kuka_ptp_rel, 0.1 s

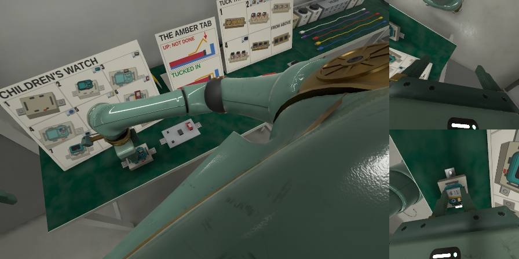R joints 48 20 -69 89 83 -110 -156, 422 -82 48, 0 0 -100, 95 -30 0, 31. L joints 51 40 -43 116 134 -157 125, 411 221 237, 0 0 -100, 0 100 0, 110. Torso joints 406. Base. Camera 92 -49 628, 36 -37 -86, -72 -70 0

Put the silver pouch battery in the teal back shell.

R: PTP_REL {A1 -0.08, A2 0.02, A3 -0.04, A4 -0.09, A5 -0.20, A6 0.22, A7 -0.43}
R: GRIP(26.2)
